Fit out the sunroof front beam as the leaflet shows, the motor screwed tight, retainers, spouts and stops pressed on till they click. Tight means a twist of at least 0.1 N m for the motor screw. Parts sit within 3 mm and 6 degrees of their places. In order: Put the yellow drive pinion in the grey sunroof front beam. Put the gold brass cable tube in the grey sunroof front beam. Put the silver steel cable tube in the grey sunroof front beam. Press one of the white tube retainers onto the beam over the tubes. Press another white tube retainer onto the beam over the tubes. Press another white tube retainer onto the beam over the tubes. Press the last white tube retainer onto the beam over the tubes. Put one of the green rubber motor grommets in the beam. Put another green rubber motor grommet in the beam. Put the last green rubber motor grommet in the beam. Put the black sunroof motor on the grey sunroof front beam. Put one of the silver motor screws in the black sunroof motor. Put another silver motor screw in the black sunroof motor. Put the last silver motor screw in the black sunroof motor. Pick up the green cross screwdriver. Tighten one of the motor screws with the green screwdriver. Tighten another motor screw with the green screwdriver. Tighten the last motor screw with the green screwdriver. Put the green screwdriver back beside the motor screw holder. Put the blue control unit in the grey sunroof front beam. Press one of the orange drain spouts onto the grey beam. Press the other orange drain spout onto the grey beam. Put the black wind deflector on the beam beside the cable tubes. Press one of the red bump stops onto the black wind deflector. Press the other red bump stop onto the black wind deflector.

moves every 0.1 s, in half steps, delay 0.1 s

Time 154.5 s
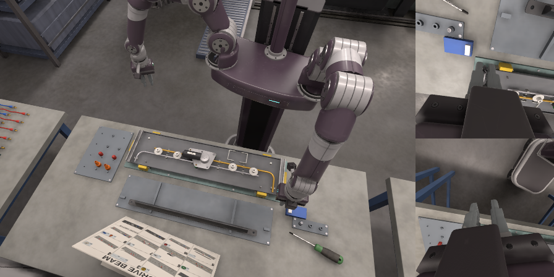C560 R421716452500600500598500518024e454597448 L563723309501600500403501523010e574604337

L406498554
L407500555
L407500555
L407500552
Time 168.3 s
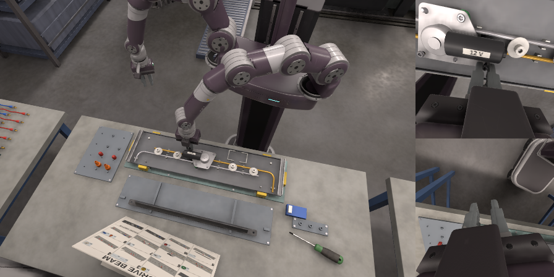C560 R421716452500600500598500518024e455597448 L474736375500600500403500523010e520628384

L502500501
hold
hold
L500500500
L501500498
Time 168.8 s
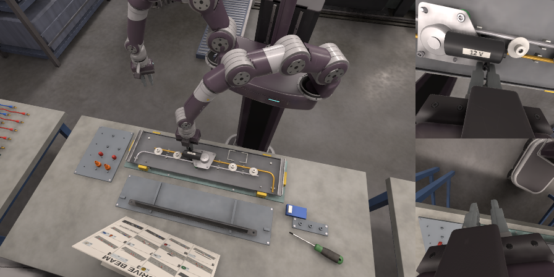C560 R421716452500600500598500518024e455597448 L474736375500600500403500523010e520628384

L503502500
L504502501
L504506501
L504510501
L503498500500500500500
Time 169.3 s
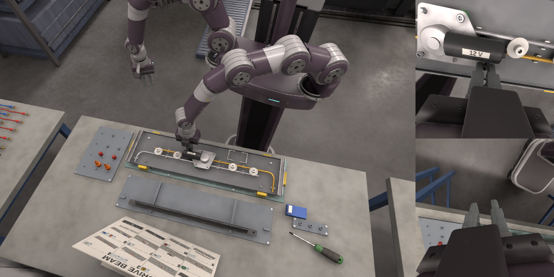C560 R421716452500600500598500518024e455597448 L473736375500600500403500523010e520628384

L504498501
hold
hold
hold
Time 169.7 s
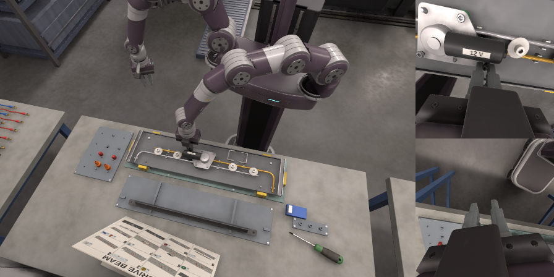C560 R421716452500600500598500518024e455597448 L474737375500600500403500523010e520628384

hold
L503498500
L502496497
hold
L506498499
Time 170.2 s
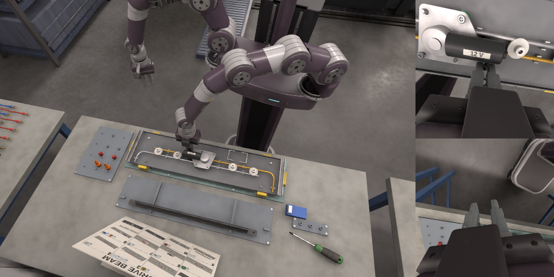C560 R421716452500600500598500518024e455597448 L474736375500600500403500523010e520628384

L506498502
hold
L503498502
L502498504
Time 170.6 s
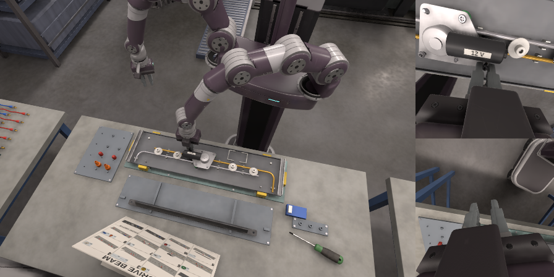C560 R421716452500600500598500518024e455597448 L474736375500600500403500523010e520627384

hold
L500498500
hold
L501498498
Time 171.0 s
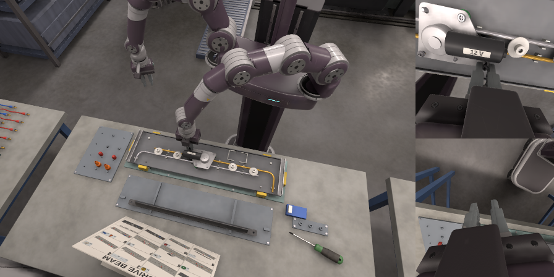C560 R421716452500600500598500518024e455597448 L474736375500600500403500523010e520628384

hold
L502498497
hold
hold
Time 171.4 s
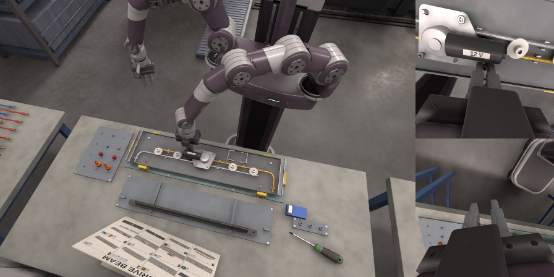C560 R421716452500600500598500518024e455597448 L474736375500600500403500523010e520628384

L503500500
L504504501
L503508502
L503510502
L503498500
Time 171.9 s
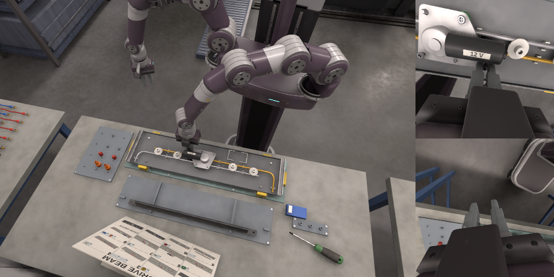C560 R421715452500600500598500518024e455597448 L474736375500600500403500523010e520628384

hold
hold
hold
hold
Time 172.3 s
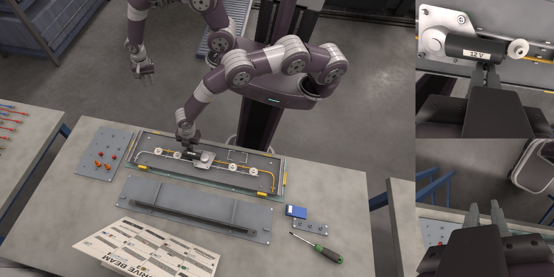C560 R421716452500600500598500518024e455597448 L474736375500600500403500523010e520628384

hold
hold
L502494501
L503490502
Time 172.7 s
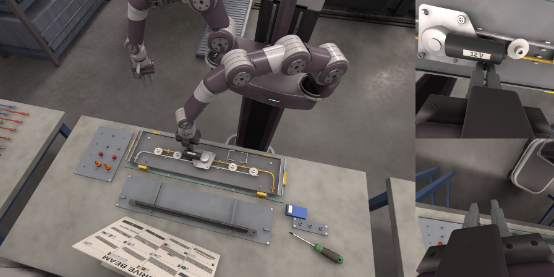C560 R421716452500600500598500518024e455597448 L474736375500600500403500523010e520628384

L503488502
L503488502
L503488502
hold
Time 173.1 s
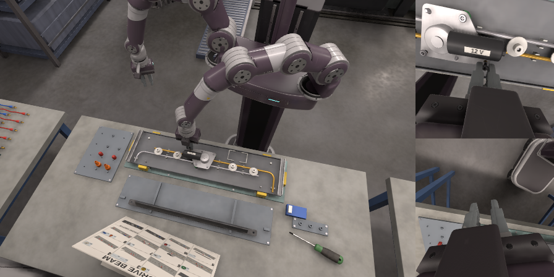C560 R421716452500600500598500518024e455597448 L474734375500600500403500523010e520626384

L503498500
hold
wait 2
L503500500
L503504500498500499500
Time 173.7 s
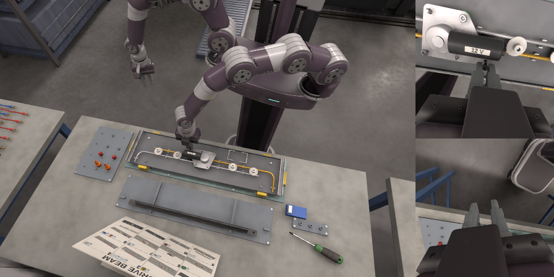C560 R421716452500600500598500518024e455597448 L474734375500600500403500523010e520626384

L502506501
L502508501
L503506500
L503504500
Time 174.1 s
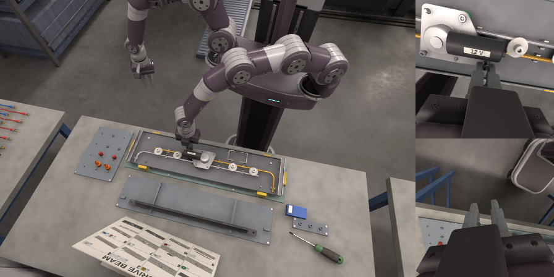C560 R421716452500600500598500518024e455597448 L474735375501600500403501523010e520627384

L503502500
L504500501
hold
L503500502
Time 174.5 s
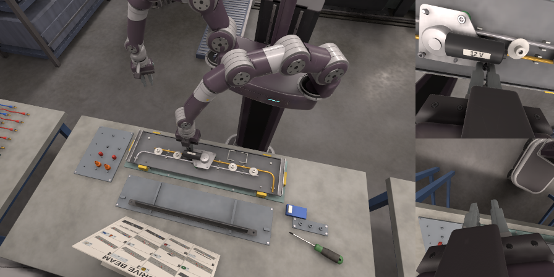C560 R421716452500600500598500518024e455597448 L474736375500600500403501523010e520628384

L500500503
hold
L501500498
hold
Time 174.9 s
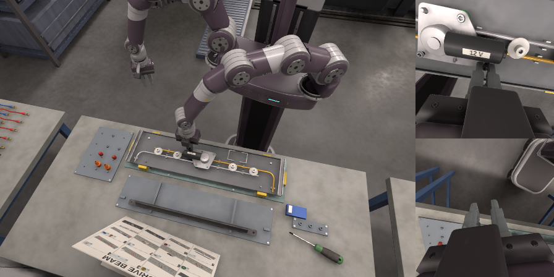C560 R421716452500600500598500518024e455597448 L474737375501600500403501523010e519628384

hold
L504498501
L504502501
L503508500
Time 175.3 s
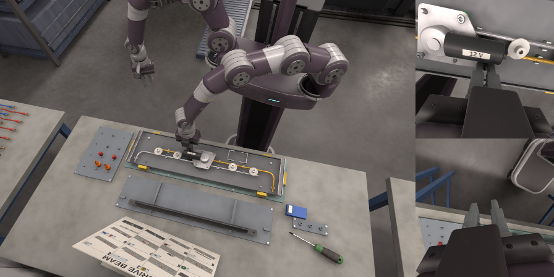C560 R421716452500600500598500518024e455597448 L474737375501600500403501523010e519628384

L502508501
hold
hold
L503500500500500500510
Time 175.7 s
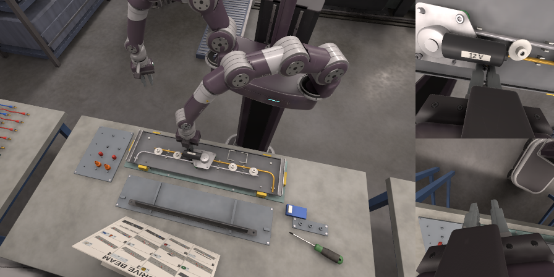C560 R421716452500600500598500518024e455597448 L474738375501600500403501523010e519630384

L503500500500500500507
hold
hold
L503496500
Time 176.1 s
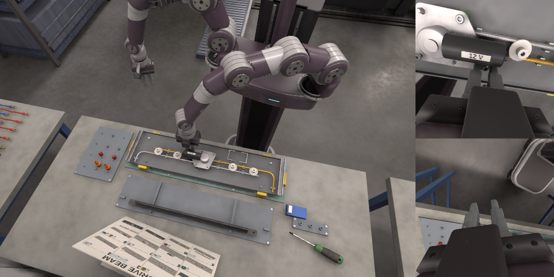C560 R421716452500600500598500518024e455597448 L474739375501600500403501523017e519630384

L507474498
L512448494500496500525
L534442476500490500500
L561452453500484500500
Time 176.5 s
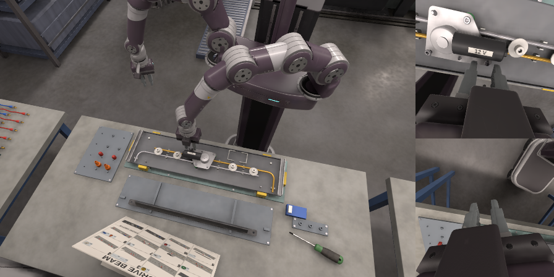C560 R421716452500600500598500518024e455597448 L475731374500600500402500521041e520625384

L576470440500478500500
L584488433500476500500
L585498432501476498500
L585500432501476498500
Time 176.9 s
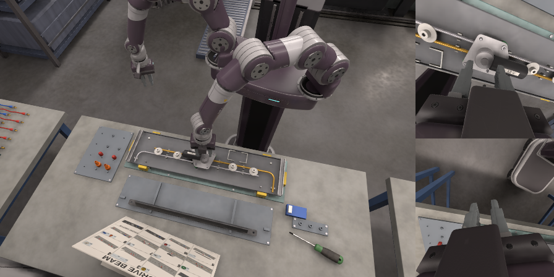C560 R421716452500600500598500518024e455597448 L492726360499600500400499505042e528613375

L587500433498474499500
L587498433498474499500
L588498431500476497500
L585498432500476497500
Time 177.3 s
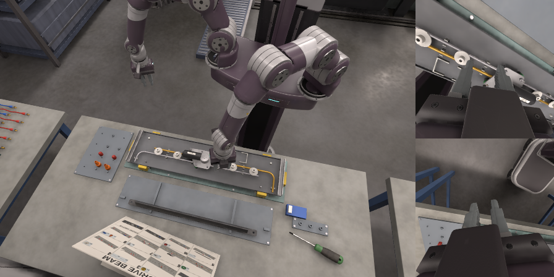C560 R421716452500600500598500518024e455597448 L510726345499600500401500486042e537608364

L585500432498476499500
L585500432498476499500
L588500431498476499500
L588498431498474499500
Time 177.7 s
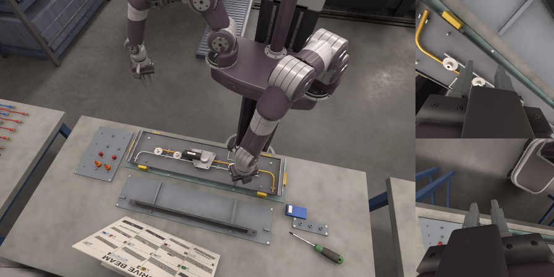C560 R421716452500600500598500518024e455597448 L529727330500600500405500469042e548607352

L587498433500474500500
L585498432500476500500
L585500432498476499500
L586500430500476497500
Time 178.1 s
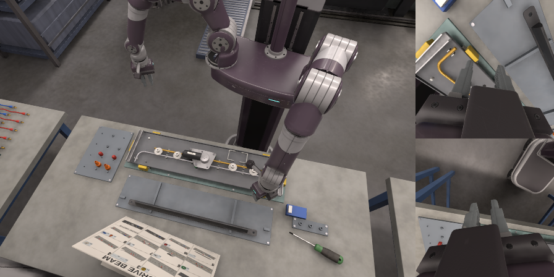C560 R421716452500600500598500518024e455597448 L547726315499600501412500452042e561607342

L588500431500476497500
L585498432498476499500
L585500432498474499500
L586500430498474499500
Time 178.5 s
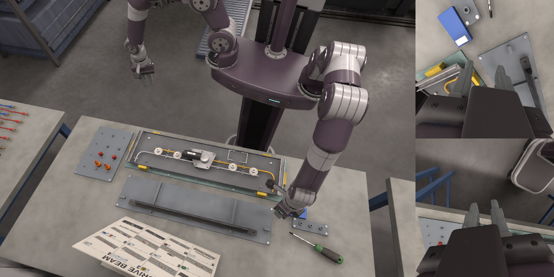C560 R421716452500600500598500518024e455597448 L565726299499600501423500436042e574609334

L588500431498476499500
L588498431498476499500
L585500432498476499500
L581500434498476499500
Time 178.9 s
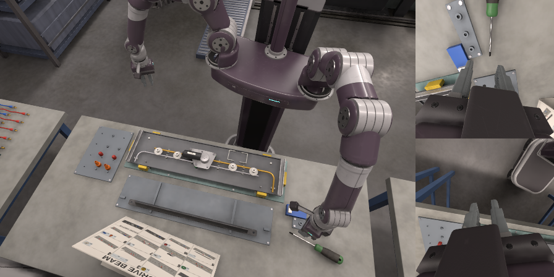C560 R421716452500600500598500518024e455597448 L584726284499600501436500423042e587615328

L572508442498480499500
L561516453497484498500
L540524470497488498500
L518528486498494499500
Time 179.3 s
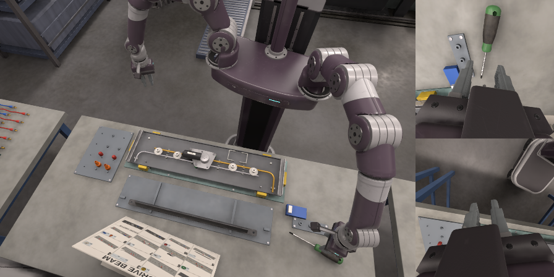C560 R421715452500600500598500518024e455597448 L598729272500600500448500415042e597624324

L505520496
hold
hold
hold
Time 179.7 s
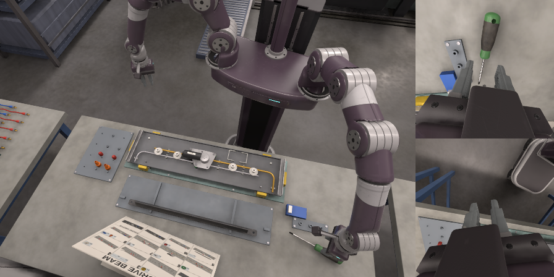C560 R421716452500600500598500518024e455597448 L600732271500600500449500414042e598629322

hold
L499522502
L499544502
L499558502
L499564502
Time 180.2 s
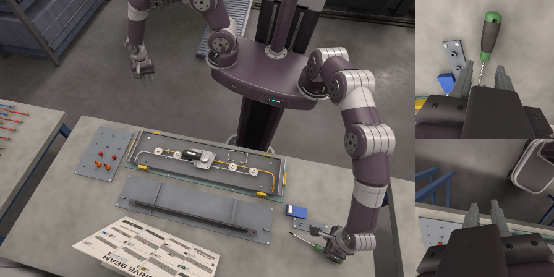C560 R421716452500600500598500518024e455597448 L599737271500600500449501414042e598633322

L499560502
L502550501
L502534501
L502522501
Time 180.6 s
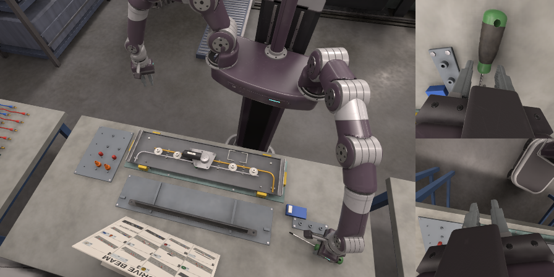C560 R421715452500600500598500518024e455597448 L599750271500600501449501414042e597646321

L500512503
hold
hold
L500498500500500500460
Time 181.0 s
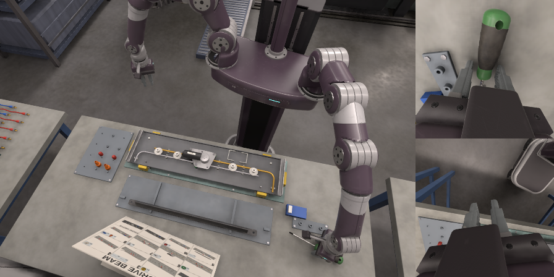C560 R421716452500600500598500518024e455597448 L599754271500600500449500414042e597649322

L502498501500500500460
L502498501500500500460
hold
hold
hold
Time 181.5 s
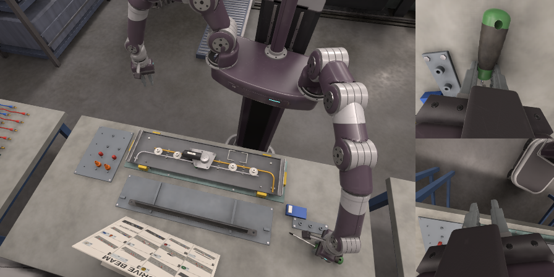C560 R421715452500600500598500518024e455597448 L599754271500600500449501414026e597650322

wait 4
R502468501 L500474503500498500500
R502436501 L502446501
R503412502 L503422502
R504398498500496500536 L501406508
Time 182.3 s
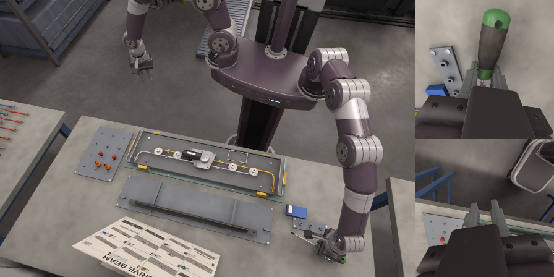C560 R421706452500600500598500518024e458592448 L599746271501600500450500414026e597643321

R510400480500476500500 L500404533
R519414459500452497500 L499414557502500501500
R526442439500430497500 L499434567497500500500
R533470424500414497500 L498452562490500500500
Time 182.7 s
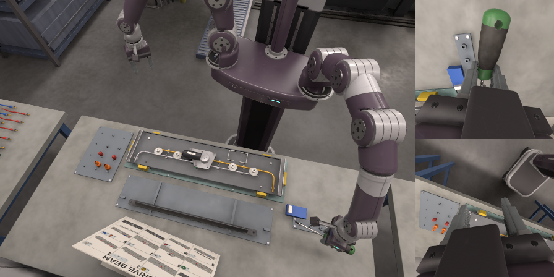C560 R424686445499600501590501543060e471580444 L599727279500600498450499414026e597621325

R536486420500408497500 L498468532480500500500
R536490420498408499500 L500478503470500500500
R539490419497408498500 L500480490464500500500
R541490420497408498500 L497476488464502500500
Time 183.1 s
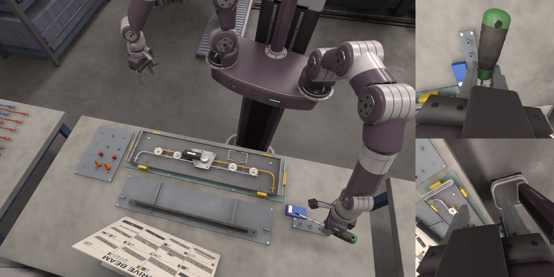C560 R432683427499600501542499591060e478575436 L598721284501598480450483415026e597607332

R540492422498408499500 L487470487464508498500
R539492419498406499500 L469466488464516498500
R539492419498408496500 L440468492466528494500
R540492422498408496500 L415470495469538491500
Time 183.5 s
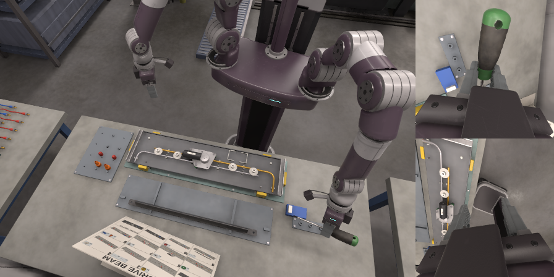C560 R441682409499600501473499596060e484574430 L593715281499589454442462428026e595602337

R540492422497408498500 L402474500469542491500
R542492422497408498500 L395476505469546491500
R544492423498408499500 L392476513470548490500
R546490424498408499500 L390478519470548490500
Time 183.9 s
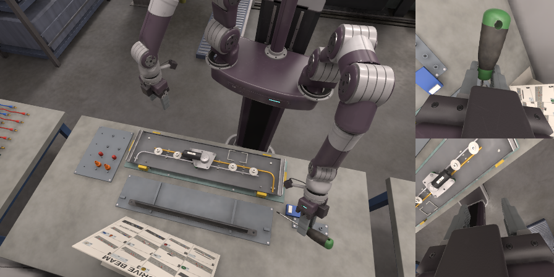C560 R450680392500600501417499556060e487573423 L572709281488576436420455461026e585601341

R546490424497408498500 L389480526470548490500
R546492424497408498500 L390482532472546491500
R547490423498406499500 L390482539470546492500
R548490424498406499500 L392484543468546493500
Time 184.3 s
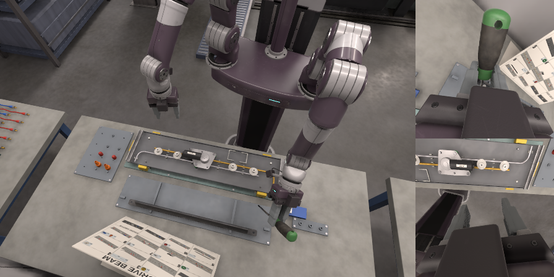C560 R460678375499600501401499489060e490574417 L547705286471562428409459501026e573603345

R550492425500408497500 L397486549468544493500
R550492425500408497500 L400486554468542493500
R550492425498408499500 L402488559466540494500
R550490428497408498500 L406490564467540497500
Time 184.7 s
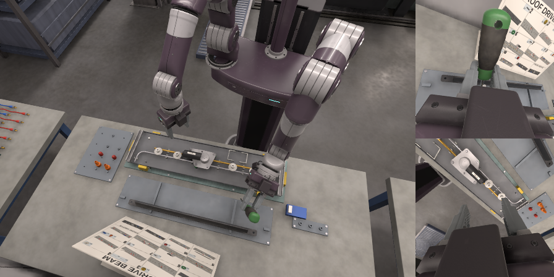C560 R471677358499600501432501427060e493576408 L524702297451546426413470539026e562607350

R552490426497408498500 L412492569466538499500
R553492425498408499500 L418492571464536500500
R553492427498408499500 L424494570465532503500
R552492429498410499500 L432494566467528507500
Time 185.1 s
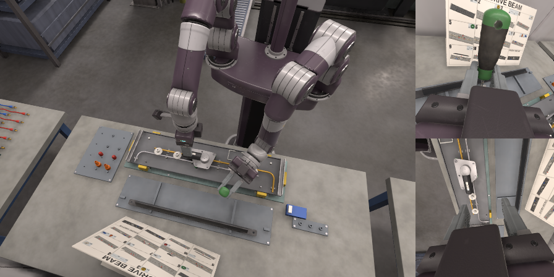C560 R482675342500600501495501400060e497579399 L505700311432528432427486567026e552615356

R546492437498420499500 L444494560471524508500
R540492448498432499500 L457496550475520509500
R532494462498450499500 L470496535481514508500
R519496475498468499500 L485496523488508506500
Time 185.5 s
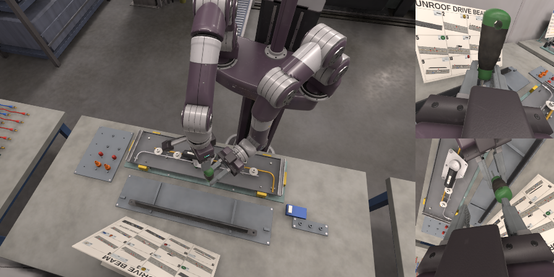C560 R491673329500600501549501413060e501584390 L493699323421510440439498580026e545624362

R510498487498484499500 L495498514
hold
hold
hold
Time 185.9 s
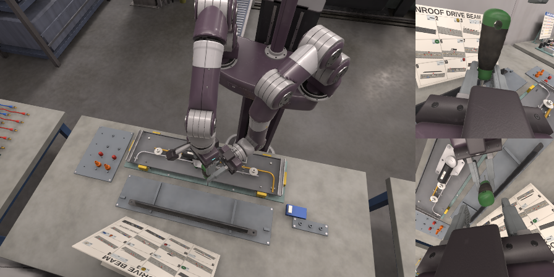C560 R493673326500600500558500419060e502584387 L492699325419507441441499581026e544627363

hold
R506518502500492500500
R509538502500484500500
R509548502500486500500 L500498500497500500500
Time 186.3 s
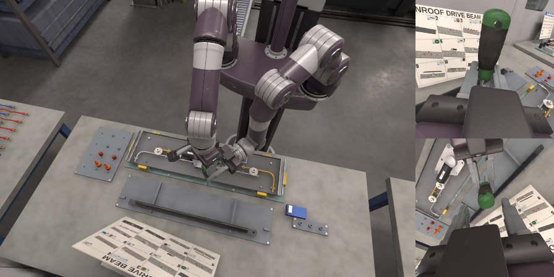C560 R494676326500600500562500421060e502585387 L492699325419507441441499581026e544627363

R506550502500490500500
R503548502 L502498501500500500500
R502544504
R502536504
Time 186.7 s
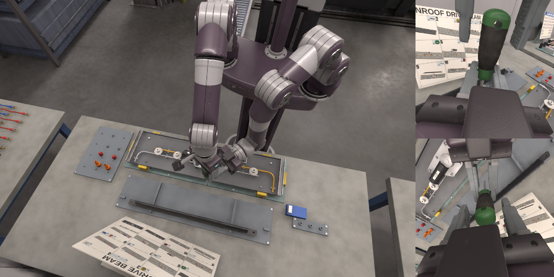C560 R494688326500600501566500425060e502589383 L492699325419507441441500581026e544627363

R502524501
hold
hold
hold
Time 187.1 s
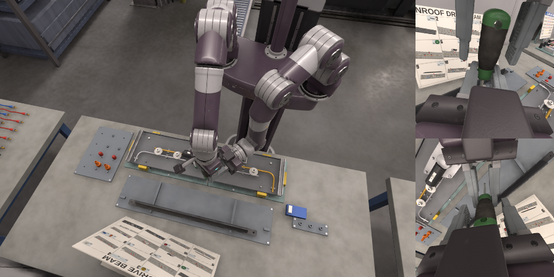C560 R494692326500600500566500425060e501592381 L492699325419507441441500581026e544627363

R500498503500500500460
R500500503500500500460
R502500501500500500460
R500498503500500500469
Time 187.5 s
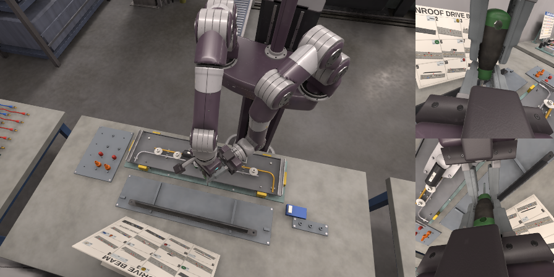C560 R494692326500600500566500425031e501592381 L492699325419507442441500581026e543627363

hold
R502498504
hold
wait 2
L502498501500500500519
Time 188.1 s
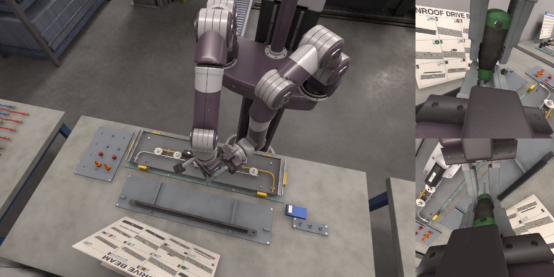C560 R495692326500600500566500425031e501592381 L492699325419507442441500581026e544627363

hold
hold
hold
L508496509
